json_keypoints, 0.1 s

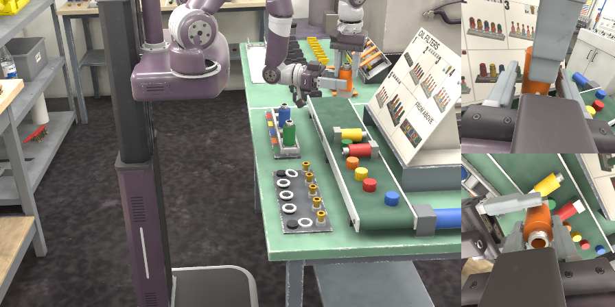R 492 -45 1137, -1 0 -100, 88 -47 -1, 40. L 492 -43 1111, 88 -47 0, -47 -88 0, 56. Base. Camera 118 -1517 1683, 2 88 -47, 100 -4 -4
{"right": {"points": [493.3, -44.7, 1256.9, 465.9, -30.4, 1137.2, 518.4, -58.7, 1136.7]}, "left": {"points": [385.9, 13.8, 1110.1, 473.8, -76.4, 1110.6, 509.7, -9.0, 1110.7]}, "base": [0.0, 0.0, 0.000]}

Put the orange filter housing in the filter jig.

{"right": {"points": [493.1, -44.8, 1258.0, 470.3, -32.7, 1138.2, 513.9, -56.2, 1137.8]}, "left": {"points": [359.6, 31.1, 1111.2, 447.9, -58.7, 1110.0, 483.5, 8.8, 1110.2]}, "base": [-0.1, -0.1, 0.000]}
